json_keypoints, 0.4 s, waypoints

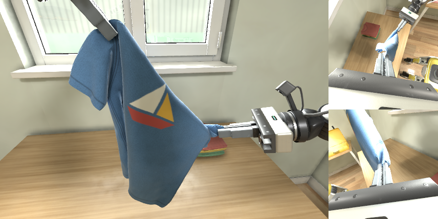R 418 -184 1134, 35 89 -30, 93 -37 0, 3. L 429 57 1357, 25 -55 -80, -97 -14 -21, 3. Base. Head -6 29. Camera 131 -9 1361, 87 -9 -48, -10 -100 0
{"right": {"points": [376.1, -290.8, 1170.0, 407.5, -180.1, 1133.9, 428.6, -188.5, 1133.8]}, "left": {"points": [399.2, 123.3, 1452.4, 417.9, 55.7, 1354.4, 440.2, 58.9, 1359.2]}, "base": [0.0, 0.0, 0.000], "head": [-0.098, 0.498]}

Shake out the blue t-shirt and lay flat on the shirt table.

{"right": {"points": [376.4, -290.5, 1170.0, 387.4, -171.8, 1133.9, 449.2, -196.2, 1133.8]}, "left": {"points": [399.1, 123.4, 1452.6, 416.5, 55.5, 1354.3, 441.5, 59.1, 1359.7]}, "base": [-0.1, 0.0, 0.000]}
